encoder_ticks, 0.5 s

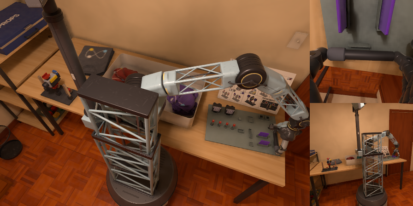R joints 72 66 -3 66 4 48 -83, 300 -811 48, 1 0 -100, 99 12 1, 120, tips 0 -74 176, 30 97 175, 0 70 178, -30 98 175. Torso joints 579. Base. Camera -507 -310 1181, 57 22 -79, 36 -93 0
2869,2802,2015,2795,2097,2597,1100,120,0,-74,176,30,97,175,0,70,178,-30,98,175,579,0,0,2048

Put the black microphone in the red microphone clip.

2869,2763,2015,2806,2094,2626,1102,105,0,-59,178,30,95,176,0,46,179,-30,97,176,579,0,0,2048
